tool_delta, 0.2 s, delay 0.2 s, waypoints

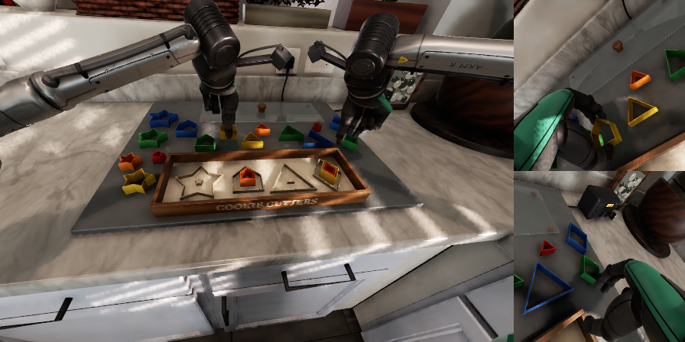R 234 235 400, 0 100 2, 76 -1 66, 44, tips 15 19 124, 24 77 125, 6 78 125, -10 40 65, -21 39 59. L -55 234 410, -1 100 -1, 12 0 -99, 37, tips 15 -21 124, 24 -72 125, 6 -73 125, -10 -41 57, -22 -41 51. Base. Head -11 31. Camera 317, 4 67 74, 100 -6 0

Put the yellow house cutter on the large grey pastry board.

R484432500500499501497t500499500i500498500m500498500r500500501l500500501 L478419511501500500486t501487497i499508498m500507498r500498499l501501500 B500500501 E500500
